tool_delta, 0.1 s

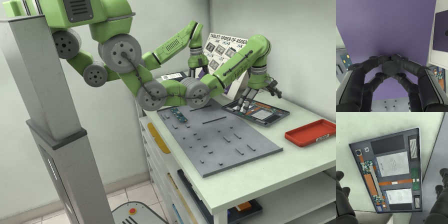R 332 491 948, 7 100 4, -90 8 -43, 126, tips 18 -96 132, 18 95 133, -18 96 133, -18 -95 133. L 106 437 1130, 5 100 -4, 98 -4 20, 4, tips 21 6 144, 18 -14 143, -18 -7 146, -18 3 146. Base. Camera 540, -6 45 89, 99 12 0

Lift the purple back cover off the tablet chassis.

R505495503498500495500t500500500i500500500m500501500r500499499 L500500500500500500496t497482490i500522489m500535478r500467478 B500500500
